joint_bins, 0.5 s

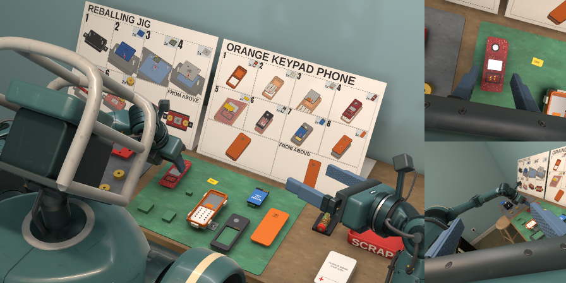R joints 21 40 28 118 -57 88 -9, 364 -255 359, 24 97 -7, 90 -25 -35, 110. L joints 64 38 -70 94 -129 80 53, 570 179 58, 41 0 -91, 0 -100 0, 53. Torso joints 381. Camera -431 -522 1105, 67 39 -63, 49 -87 -1

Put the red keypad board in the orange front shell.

128 128 128 128 128 128 128 255 123 125 126 124 121 125 136 123 128
